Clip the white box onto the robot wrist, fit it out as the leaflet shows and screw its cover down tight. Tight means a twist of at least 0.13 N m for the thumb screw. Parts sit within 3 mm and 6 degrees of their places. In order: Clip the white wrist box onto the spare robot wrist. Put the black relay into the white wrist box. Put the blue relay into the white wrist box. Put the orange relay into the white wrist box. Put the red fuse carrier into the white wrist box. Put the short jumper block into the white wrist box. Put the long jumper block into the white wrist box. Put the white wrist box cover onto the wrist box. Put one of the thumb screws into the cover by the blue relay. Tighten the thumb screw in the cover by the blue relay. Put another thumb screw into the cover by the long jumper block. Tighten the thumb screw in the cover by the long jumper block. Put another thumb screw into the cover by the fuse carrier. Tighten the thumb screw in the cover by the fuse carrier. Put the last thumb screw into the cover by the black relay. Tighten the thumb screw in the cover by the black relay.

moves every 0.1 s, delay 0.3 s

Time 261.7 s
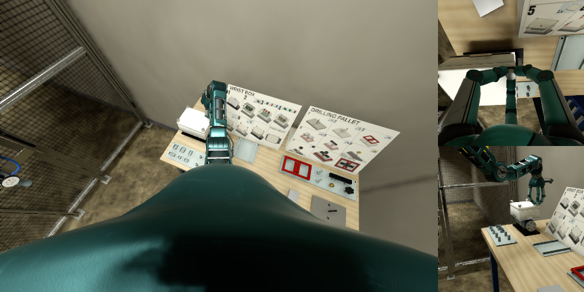C563 R489668386500600499548499412014t500484652i513508652m487507651e500620307

Rt500509496i485495493m515495493
R500499500t500504499i494498498m506498498
R500498500500499500500t500499500i501500500m499500500
hold
R500499500500496500500t500498499i501501499m499501499
R500500499500478500500t500498499i501501499m499501499
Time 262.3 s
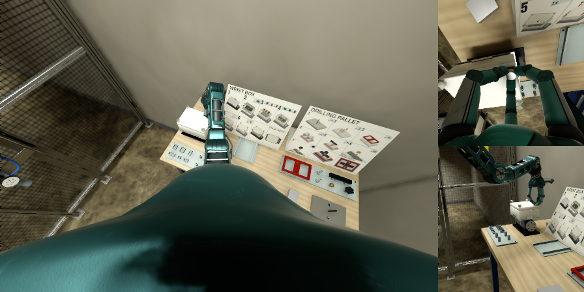C563 R489668386500600500542500409015t500484652i513508652m487508652e499621306

R500500499500456500500t500495500i504502500m496502500
R500500500500443500500i505503500
R500500501500440501500i504502501m496502501
R500499501501443501500
R500499501502447500500t500499500
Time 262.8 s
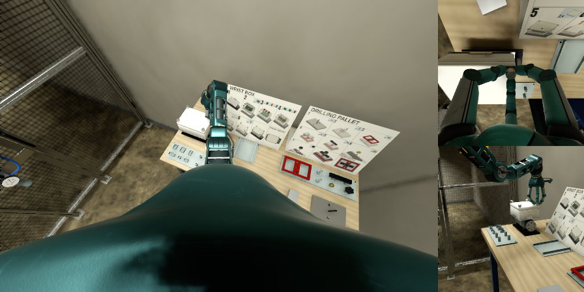C563 R489668386501600500568499427021t500480652i516509652m484509651e501619308

R500499499506447498500
R499498497511444497500
R500499497513441495500
R500499498512441493500
R500498499510441490500
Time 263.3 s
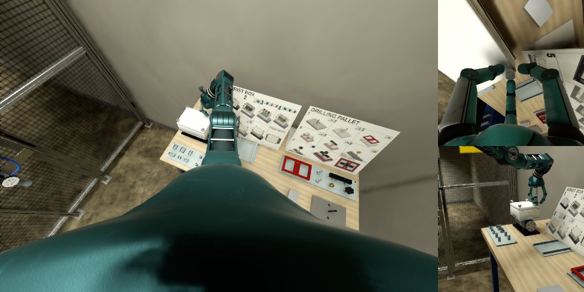C563 R489667386501600505598498518029t500477652i520512653m481511652e504600321

R499499499507441488500
R499499499504441486500
R499499499502442485500
R499500500501442485500
R499501500499442485500
